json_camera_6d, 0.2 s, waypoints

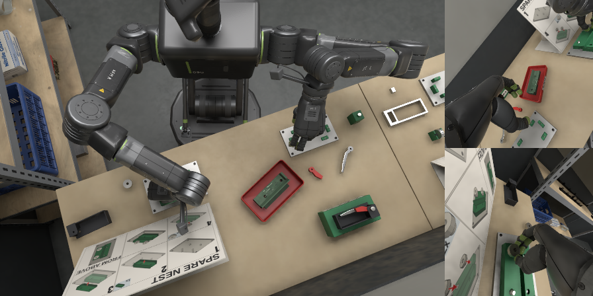R -179 151 951, 0 22 98, -100 -10 2, 9, tips 10 38 122, 22 68 125, 6 56 122, -10 43 56, -22 42 51. L 205 -46 851, 0 23 97, 9 -97 23, 52, tips 15 -13 124, 23 -80 125, 6 -81 125, -10 -41 66, -21 -39 59. Base. Camera 1009, 0 -23 -97
{"right": {"position": [-0.179, 0.151, 0.951], "rotation": [-0.097, 0.971, -0.219, -0.995, -0.095, 0.020], "gripper": 0.009, "thumb": [0.010, 0.038, 0.122], "index": [0.022, 0.068, 0.125], "middle": [0.006, 0.056, 0.122], "ring": [-0.010, 0.043, 0.056], "little": [-0.022, 0.042, 0.051]}, "left": {"position": [0.205, -0.046, 0.851], "rotation": [-0.996, -0.086, 0.018, 0.087, -0.969, 0.233], "gripper": 0.052, "thumb": [0.015, -0.013, 0.124], "index": [0.023, -0.080, 0.125], "middle": [0.006, -0.081, 0.125], "ring": [-0.010, -0.041, 0.066], "little": [-0.021, -0.039, 0.059]}, "base": [0.000, 0.000, 0.000]}

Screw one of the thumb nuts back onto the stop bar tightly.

{"right": {"position": [-0.180, 0.156, 0.948], "rotation": [-0.113, 0.967, -0.229, -0.994, -0.111, 0.022], "gripper": 0.000, "thumb": [0.019, 0.070, 0.106], "index": [0.021, 0.046, 0.119], "middle": [0.006, 0.048, 0.118], "ring": [-0.011, 0.043, 0.056], "little": [-0.022, 0.042, 0.051]}, "left": {"position": [0.205, -0.046, 0.851], "rotation": [-0.996, -0.086, 0.019, 0.088, -0.969, 0.230], "gripper": 0.052, "thumb": [0.015, -0.013, 0.124], "index": [0.023, -0.080, 0.125], "middle": [0.006, -0.081, 0.126], "ring": [-0.010, -0.041, 0.067], "little": [-0.021, -0.039, 0.059]}, "base": [0.000, 0.000, 0.000]}
